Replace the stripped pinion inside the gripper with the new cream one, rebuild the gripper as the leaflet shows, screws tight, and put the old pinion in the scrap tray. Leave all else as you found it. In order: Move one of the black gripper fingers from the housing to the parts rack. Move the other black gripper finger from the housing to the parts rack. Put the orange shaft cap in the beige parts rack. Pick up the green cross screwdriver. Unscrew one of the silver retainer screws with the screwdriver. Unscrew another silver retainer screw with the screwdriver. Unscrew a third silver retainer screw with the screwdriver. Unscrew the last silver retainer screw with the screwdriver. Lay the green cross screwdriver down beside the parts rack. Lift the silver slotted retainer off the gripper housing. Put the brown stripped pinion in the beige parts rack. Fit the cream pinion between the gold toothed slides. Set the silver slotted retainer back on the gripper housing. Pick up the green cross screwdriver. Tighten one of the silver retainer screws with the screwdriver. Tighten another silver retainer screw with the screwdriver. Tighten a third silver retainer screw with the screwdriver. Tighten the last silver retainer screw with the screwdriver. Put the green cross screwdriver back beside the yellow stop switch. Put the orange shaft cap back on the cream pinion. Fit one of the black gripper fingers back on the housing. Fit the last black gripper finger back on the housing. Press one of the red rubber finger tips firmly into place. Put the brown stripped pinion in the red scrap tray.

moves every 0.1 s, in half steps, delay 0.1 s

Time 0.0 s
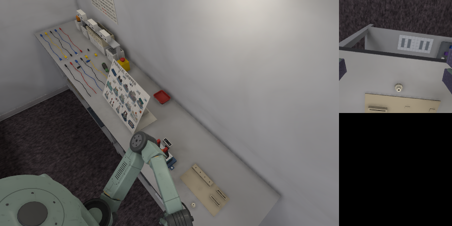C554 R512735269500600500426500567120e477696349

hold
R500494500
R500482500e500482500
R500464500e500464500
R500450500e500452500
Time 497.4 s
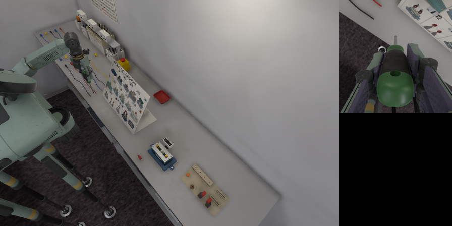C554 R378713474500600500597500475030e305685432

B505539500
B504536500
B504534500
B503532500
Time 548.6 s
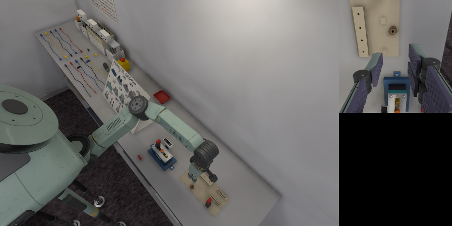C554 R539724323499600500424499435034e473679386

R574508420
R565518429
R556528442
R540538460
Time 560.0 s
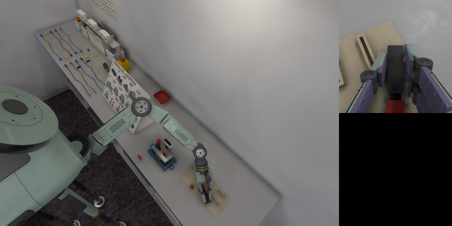C554 R555767312518567428403500475022e471689395

hold
hold
hold
hold
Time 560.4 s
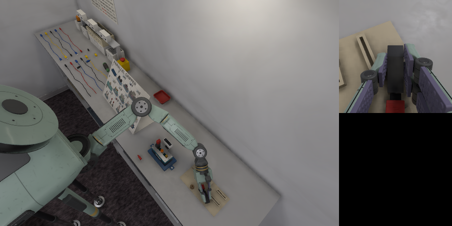C554 R555767312518567428403500475021e471689395

R500492500508500503500e503486490
R500484500518500505500e505470476
R500474500529500508500e504448459
R497470500535500510500e505440447
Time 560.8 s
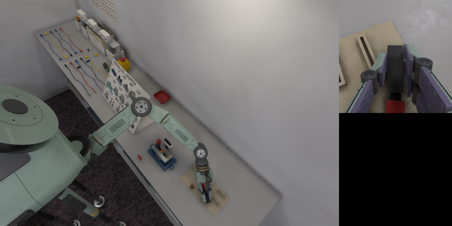C554 R555765312517571432403500475021e472686393

R491468499536498511500e502438445
R481472496536494511500e500446448
R470480491536490511500e498460462
R459486488537488514500e501478474
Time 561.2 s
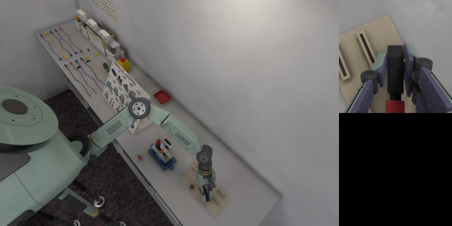C554 R553759312512587452404499473021e472674383

R453490487534486514500e505492482
R452492485534484514500e508496479
R450494487534484514500e512498472
R454496492534484514500e515500469
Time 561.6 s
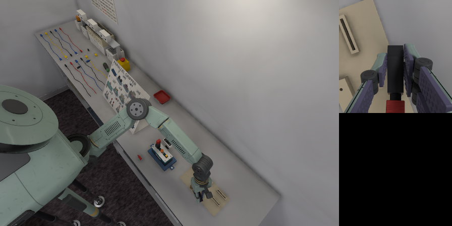C554 R544757309507597476407498463021e472671378

R451500497534484517500e519508469
R453502504533486519500e524518473
R456504510533486519500e528528478
R457508516532486520500e528536481
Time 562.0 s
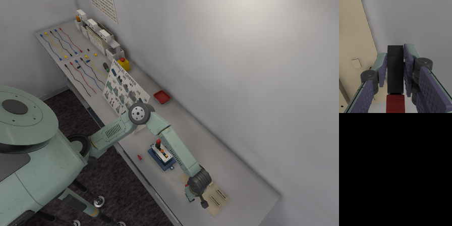C554 R534756309498600501412499453021e476672372

R455512522531488522500e529542484
R456514528533488523500e531550488
R458514529533488523500e528546485
R459516530531488522500e523532477
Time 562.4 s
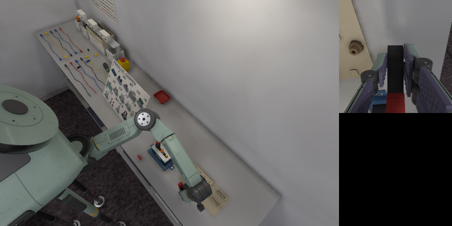C554 R525758313483596523417499444021e482680369

R460514528530490524500
R463512528528490522500
R471510521523492516500
R478506517516494512500
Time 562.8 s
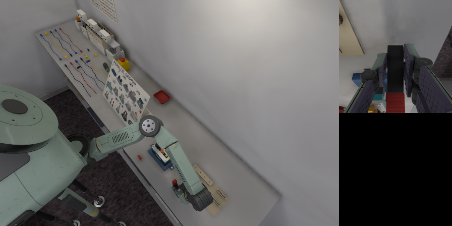C554 R517761319466585541422499438021e486685364

R487502508510496507500
R496500502503498502500
R500500500
hold
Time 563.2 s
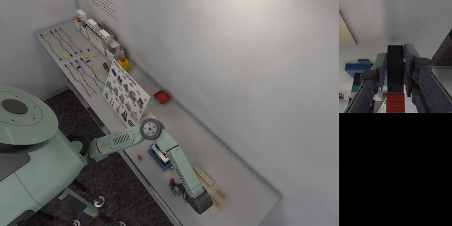C554 R514762321461580546424500435021e487687362

R500502500
R500512500
R502524501
R502526501
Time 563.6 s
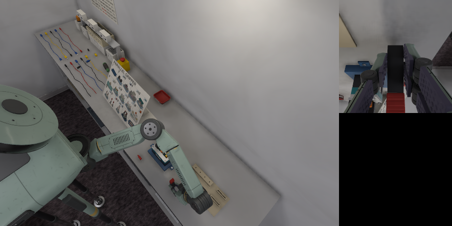C554 R514763321461580546424500435021e487687363

R500522500
R498512499
R498504499500500500514
R500502500
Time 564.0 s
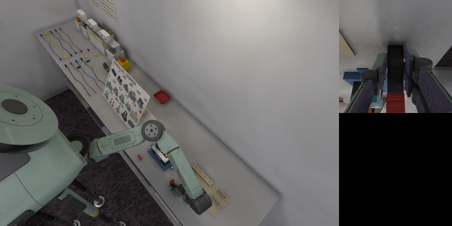C554 R514767322461580546424500435021e488690362

hold
hold
R500498500498500499500
R499498502495500494500
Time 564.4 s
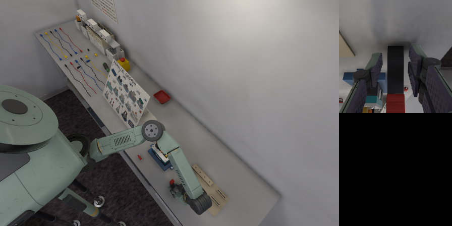C554 R514767322461580546424500435035e488690362

R498498503488500489500
R497498505480500483500
R495498507475500480500
R495496507473500476500e464486575
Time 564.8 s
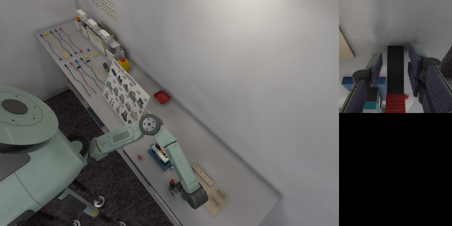C554 R514767322468587537424500435035e485687368

R494496505473500476500e463504584
R494496505470500476500e462522588
R495496507472500478500e459528586
R495496507472500478500e454526583
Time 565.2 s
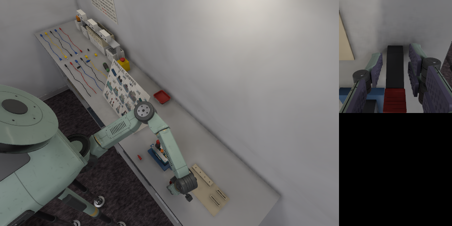C554 R513766323484597519424500435035e478687385

R497496505475500480500
R498496503480500483500
R498498503485500487500
hold
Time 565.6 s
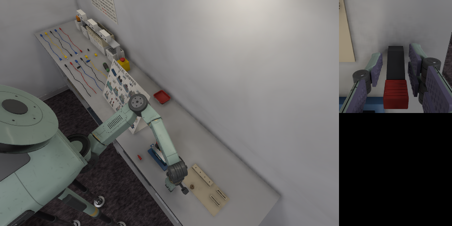C554 R512765324498600502424500435035e469690399

hold
hold
R498510499
R498516499500500500465
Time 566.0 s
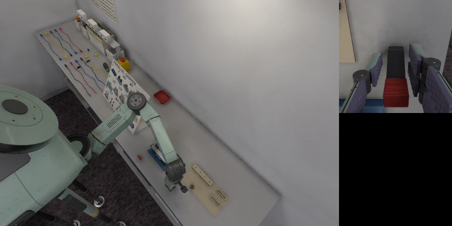C554 R512765325500600500424500435035e467691402

R498514499
hold
hold
hold
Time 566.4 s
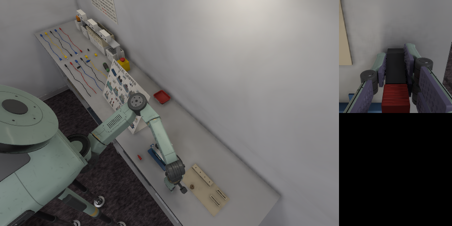C554 R512767324500600500424500435022e467692402

hold
hold
hold
hold
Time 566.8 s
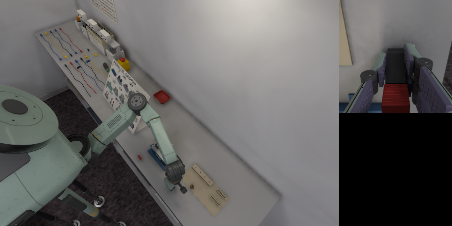C554 R512767324500600500424500435021e467692402

hold
R500476500
R500450500
R500420500e490484503
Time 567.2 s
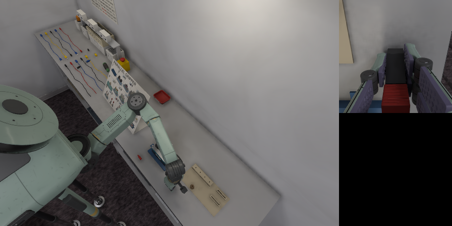C554 R512764324500600500424500435021e467691402

R500408500e495496504
R499402504e492484501
R497406510
R495418521
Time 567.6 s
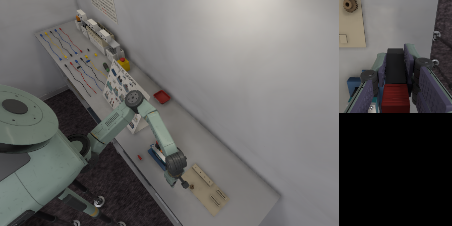C554 R512745325501600500424500435021e465688402

R492432531
R489448546
R484462560
R482476578
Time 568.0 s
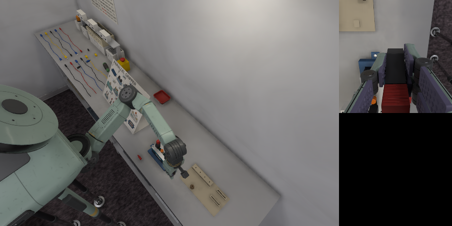C554 R510732333500600500424500435021e459682405

R479486593
R476496596
R477502594
R482508573502502501500
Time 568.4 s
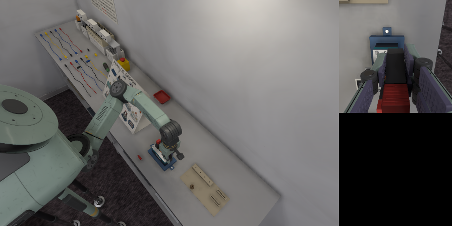C554 R505729351500600500424500435021e446684415

R487512552e459504520
R494514525e477496508
R499516509e490500503
R500512500
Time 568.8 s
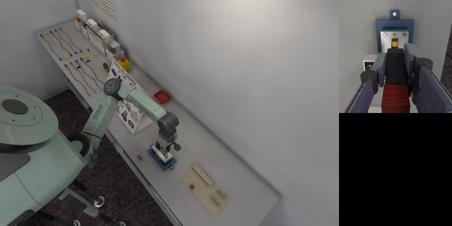C554 R503732361500600500423500436021e437685420

hold
hold
R499516502
R500532503
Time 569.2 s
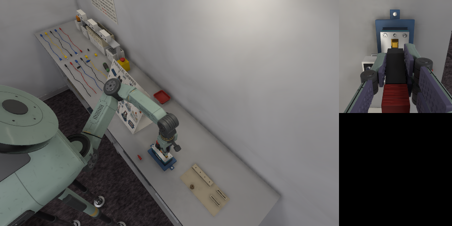C554 R503733361500600501423500436021e437686420

R500542503497502500500
R500544500
R499540502
R499532502
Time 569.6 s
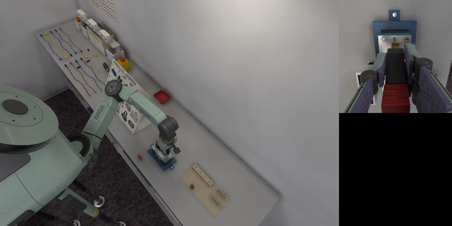C554 R503742361500600499423499437021e437690422

R500516500
hold
hold
R500502500
R500506500
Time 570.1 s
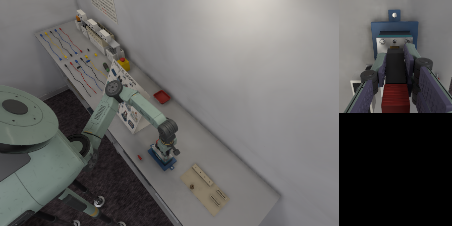C554 R503745361500600499423500437021e437692422

R500512500
R500514500
R500510500
hold
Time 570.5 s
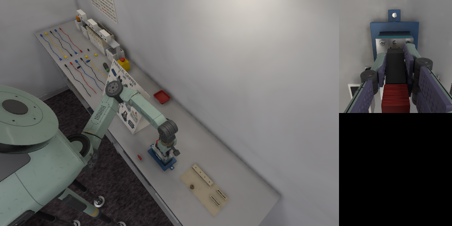C554 R503747361500600500423500437021e437693423

hold
hold
R500506500
R500514500
R500518500
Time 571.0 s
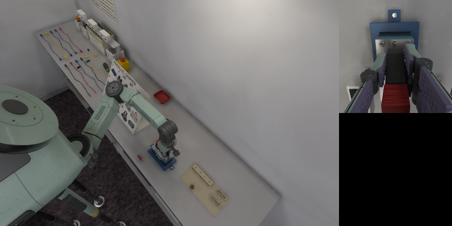C554 R503748361500600500423500437021e437693423

R500516500
R500516500
R500522500
hold
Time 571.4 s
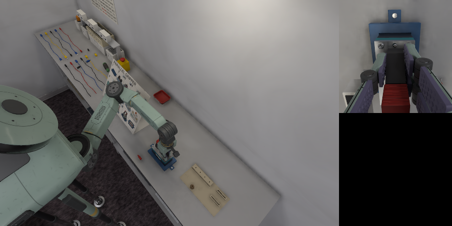C554 R503750361500600500423500437021e437694423

hold
R500514500
R500506500
R500500500
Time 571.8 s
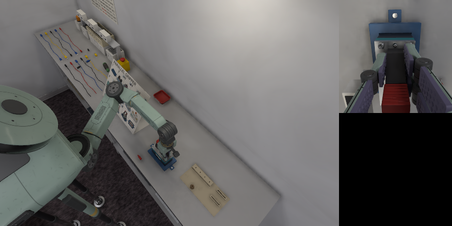C554 R503750361500600500423500437021e437694423

R500494500
R500492500
hold
hold
